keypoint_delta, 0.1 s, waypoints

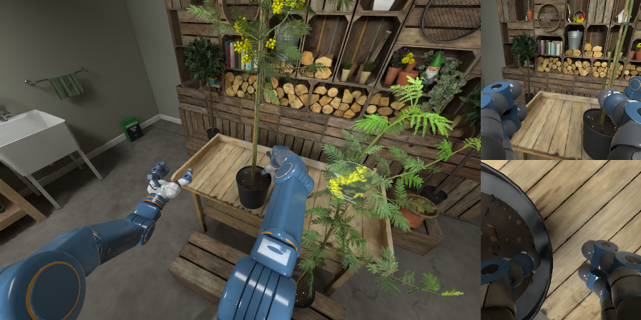R 177 743 765, -6 93 36, 95 -6 32, 42, tips 0 -33 116, 15 31 118, -15 31 118. L -229 456 477, 25 -10 96, 96 -10 -26, 80, tips 0 52 116, 15 -50 118, -15 -50 118. Camera 1771, 0 65 76, 100 0 0

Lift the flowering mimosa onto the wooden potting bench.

R495468496505499501497500499t500500500i500500500m500500500 L500499499504502500495503501t500501500i500500500m500500500
